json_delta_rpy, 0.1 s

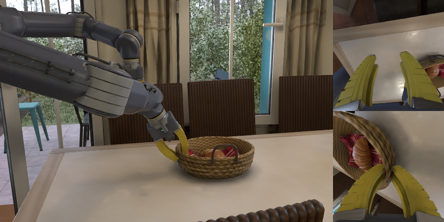R 670 103 828, 47 17 -87, -88 5 -47, 15. L 519 330 961, 1 1 -100, 100 0 1, 60. Camera 503 -939 1225, 11 97 -22, 99 -12 -2

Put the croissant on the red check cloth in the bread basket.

{"right": {"position": {"x": 4.9, "y": 0.4, "z": 0.0}, "grip": 0.12}, "left": {"grip": 0.54}}
